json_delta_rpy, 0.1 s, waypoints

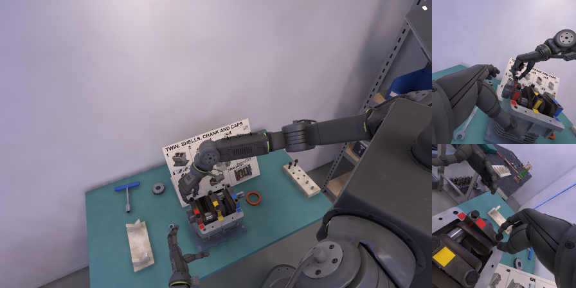R 528 102 228, 0 0 -100, 30 95 0, 8, tips 7 25 105, 20 54 106, 6 37 59, -8 35 52, -18 34 47. L 416 206 226, 13 -92 -36, -98 -7 -19, 81, tips 12 25 95, 18 -104 95, 3 -104 96, -10 -104 93, -24 -101 75. Base. Camera 137 363 976, 48 -50 -72, -75 -66 -4

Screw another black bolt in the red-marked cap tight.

{"right": {"position": {"x": 0.5, "y": 0.4, "z": -0.1}, "rotation": {"roll": 0.1, "pitch": 0.0, "yaw": 0.0}, "grip": 0.00, "thumb": {"thumb_x": 3.4, "thumb_y": 14.7, "thumb_z": -2.3}, "index": {"index_x": -1.0, "index_y": -14.9, "index_z": -3.3}, "middle": {"middle_x": 0.0, "middle_y": -0.1, "middle_z": -0.9}, "ring": {"ring_x": 0.0, "ring_y": 0.0, "ring_z": -0.8}, "little": {"little_x": 0.1, "little_y": 0.0, "little_z": 0.1}}, "left": {"position": {"x": 0.1, "y": 0.0, "z": 0.0}, "rotation": {"roll": -0.4, "pitch": -0.2, "yaw": 0.0}, "thumb": {"thumb_x": 0.5, "thumb_y": 0.8, "thumb_z": -0.9}, "index": {"index_x": -0.1, "index_y": -0.3, "index_z": -0.4}, "middle": {"middle_x": 0.1, "middle_y": -0.8, "middle_z": 0.1}, "little": {"little_x": 0.0, "little_y": 0.4, "little_z": 0.6}}, "base": {"forward": -0.5, "left": 0.6, "turn_left": 0.0}}
